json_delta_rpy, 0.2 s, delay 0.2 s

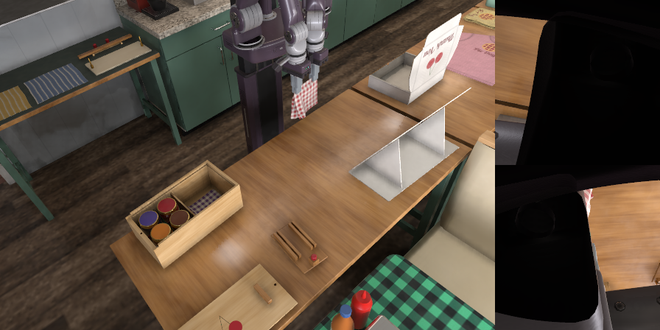R 353 -198 284, 0 0 -100, 99 15 0, 2. L 335 -94 281, 0 0 -100, -99 -15 0, 3. Base. Camera 1223 -981 1092, -60 36 -71, 60 79 -10

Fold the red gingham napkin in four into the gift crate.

{"right": {"position": {"x": -0.5, "y": -2.1, "z": -0.1}, "rotation": {"roll": -0.2, "pitch": -0.2, "yaw": -0.6}, "grip": 0.00}, "left": {"position": {"x": 0.1, "y": -1.6, "z": 0.0}, "rotation": {"roll": 0.0, "pitch": 0.0, "yaw": -0.5}, "grip": 0.00}}
